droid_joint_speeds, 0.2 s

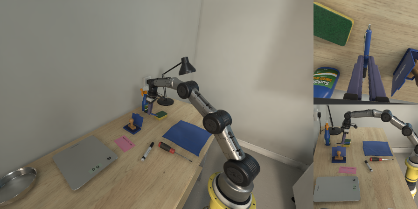R joints 18 44 11 49 5 67 -28, 599 -175 78, 18 2 -98, -15 99 0, 9. Camera 57 428 556, 55 -70 -45, -79 -62 0

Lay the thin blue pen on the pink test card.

[-0.20, -0.25, -0.09, 0.06, -0.08, 0.24, 0.44, 1.00]
